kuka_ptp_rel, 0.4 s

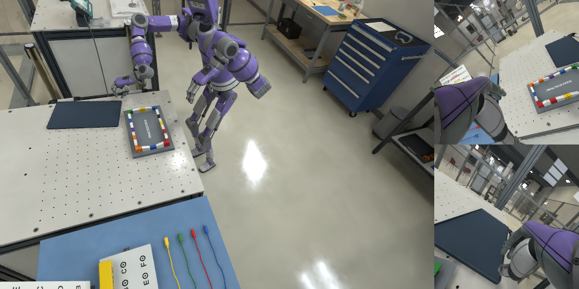R joints 119 13 -123 94 -138 83 -57, 599 -61 77, 31 -15 -94, 85 -41 34, 18, tips 15 30 124, 24 63 125, 6 63 125, -10 40 66. L joints 42 84 26 108 88 -101 15, 377 442 351, 0 0 -100, -100 0 0, 96, tips 15 12 123, 21 -106 124, 4 -106 125, -13 -107 122. Torso joints 473. Base. Camera 848 1121 978, -44 -49 -75, -81 57 11

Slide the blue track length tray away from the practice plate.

R: PTP_REL {A1 -1.72, A2 0.04, A3 -1.00, A4 -1.54, A5 -1.57, A6 -1.35, A7 0.57}
R: GRIP(17.8)
L: PTP_REL {A1 -0.01, A2 0.09, A3 -0.08, A4 0.00, A5 0.05, A6 0.10, A7 0.04}
